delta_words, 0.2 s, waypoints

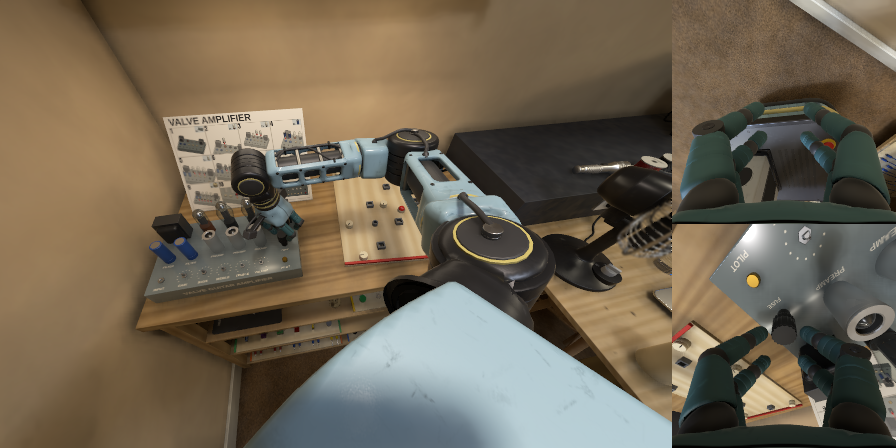R -138 473 379, 9 98 19, -89 -1 45, 32, tips 19 -24 131, 19 24 131, -19 24 131, -19 -24 131. L -215 981 -309, 7 99 -7, -60 10 79, 40, tips 19 28 131, 19 -28 131, -19 -28 131, -19 27 131. Base. Head -47 50. Camera 1399, 0 77 64, 100 0 0

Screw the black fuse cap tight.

R right 0 tipaway 0 close 1t500500500i500500500 L right 0 close 1t500500500i500500500m500499500r500501500 B500500500
